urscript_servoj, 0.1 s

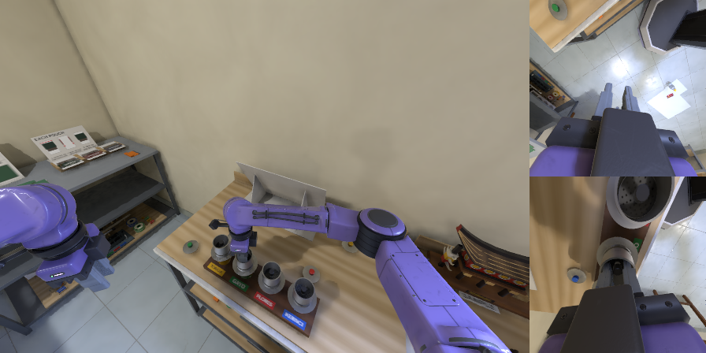R joints 84 19 89 90 -62 -105 -151, 489 -8 140, 0 0 -100, -96 27 0, 21. L joints 153 72 43 125 -31 -114 1, 392 298 304, 0 0 -100, -99 -14 0, 21. Torso joints 762. Base. Camera 137 -15 715, 80 -14 -58, -18 -98 0
servoj([1.4716, 0.3351, 1.5514, 1.5678, -1.0826, -1.8383, -2.6277]) # right
rq_move(197) # right
servoj([2.6760, 1.2638, 0.7505, 2.1763, -0.5447, -1.9862, 0.0223]) # left
rq_move(197) # left
set_torso([0.762])
set_base([0.000, 0.000, 0.0000])

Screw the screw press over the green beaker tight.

servoj([1.4444, 0.3345, 1.5841, 1.5663, -1.0921, -1.8728, -2.8853]) # right
rq_move(229) # right
servoj([2.6767, 1.2633, 0.7506, 2.1748, -0.5427, -1.9876, 0.0220]) # left
set_torso([0.761])
set_base([0.000, 0.000, -0.0001])
